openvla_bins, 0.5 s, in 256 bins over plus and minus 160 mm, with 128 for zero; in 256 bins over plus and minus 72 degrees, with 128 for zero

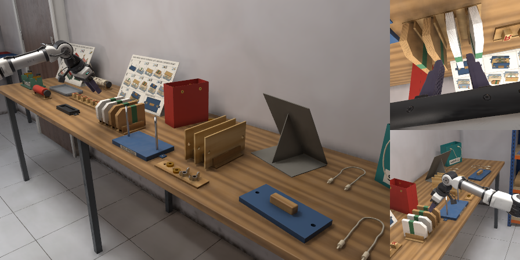R -450 -182 1449, 39 65 65, -71 -24 66, 37. Base. Camera 550, -1 -93 -37

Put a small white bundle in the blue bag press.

145 137 152 128 128 128 87 128 128 128
